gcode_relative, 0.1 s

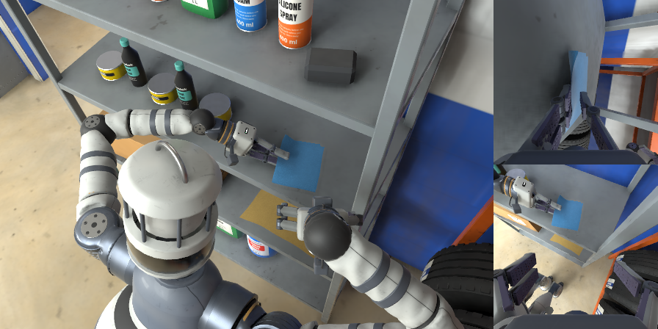R 285 -177 1081, 51 27 -82, 47 -88 0, 120. L 470 15 924, 30 -83 -46, 16 -43 89, 14. Camera -88 -312 1836, 44 35 -82, 53 -84 -7

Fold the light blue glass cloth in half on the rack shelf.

T2 G91 G1 X-2.6 Y6.6 Z1.2 A3.6 B1.2 C0.0 S19.4
